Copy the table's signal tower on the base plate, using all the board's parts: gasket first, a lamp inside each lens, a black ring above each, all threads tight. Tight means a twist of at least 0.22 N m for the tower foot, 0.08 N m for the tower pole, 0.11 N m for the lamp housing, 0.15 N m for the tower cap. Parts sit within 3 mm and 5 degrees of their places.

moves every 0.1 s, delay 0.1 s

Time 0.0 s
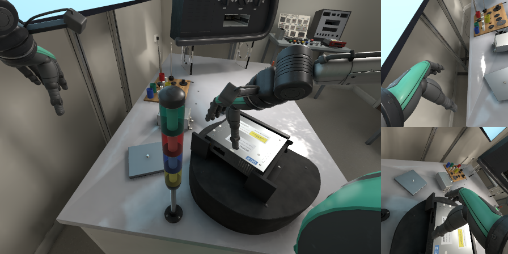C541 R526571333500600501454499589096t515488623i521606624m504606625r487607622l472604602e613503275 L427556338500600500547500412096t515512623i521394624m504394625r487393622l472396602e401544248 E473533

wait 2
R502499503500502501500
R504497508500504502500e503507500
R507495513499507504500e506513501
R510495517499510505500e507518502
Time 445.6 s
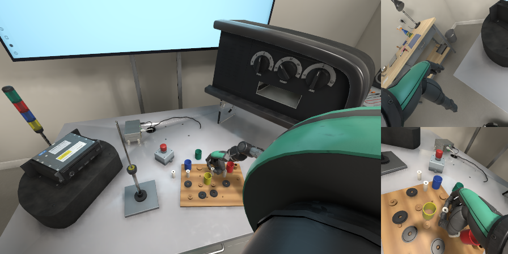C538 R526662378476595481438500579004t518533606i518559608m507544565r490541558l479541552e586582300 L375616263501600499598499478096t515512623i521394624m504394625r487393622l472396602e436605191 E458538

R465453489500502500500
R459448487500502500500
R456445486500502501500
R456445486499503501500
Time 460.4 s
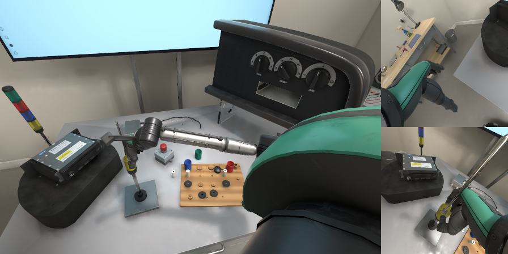C538 R446616350473595485452500588019t517524606i517570607m507544564r490542558l478541552e556579323 L375616263501600499598499478096t515512623i521394624m504394625r487393622l472396602e436605191 E458538

hold
R501502499
R501505499499500500500
R500506499
R500504499
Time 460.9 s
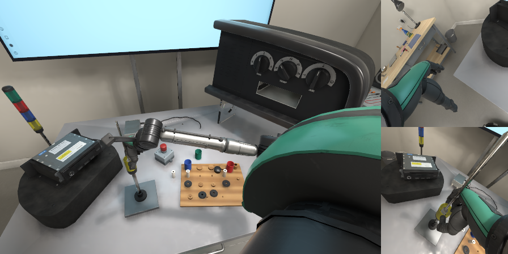C538 R447617349473595485452500588019t517524606i517570607m507544564r490542558l478541552e557579323 L375616263501600499598499478096t515512623i521394624m504394625r487393622l472396602e436605191 E458538

R500503499
Rt500502500
Rt500501500i500499500
Rt500499500i500501500
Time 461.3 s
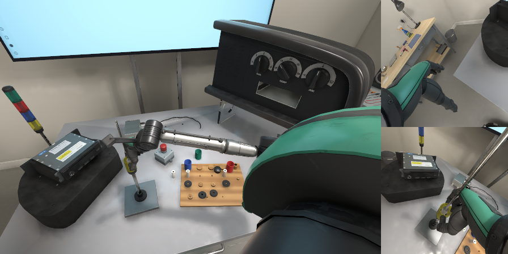C538 R446618349472595485452500588019t517524606i517570607m507544564r490542558l478541552e556579323 L375616263501600499598499478096t515512623i521394624m504394625r487393622l472396602e436605191 E458538

hold
Rt500498500i500502500
Rt500497500i500502500
Rt499494500i499506500m500500502r500500501l500500501
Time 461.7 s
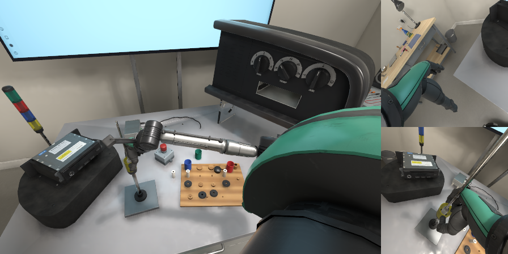C538 R446618349473595484452501588021t517522606i517572607m507544564r490542558l478541552e557580322 L375616263501600499598499478096t515512623i521394624m504394625r487393622l472396602e436605191 E458538

Rt499494501i499506501m500499505r500499504l500500503
Ri499504501m500499507r500499504
Rt499498501m500500506r500500504l500500503
Rm500500504r500501503l501498503
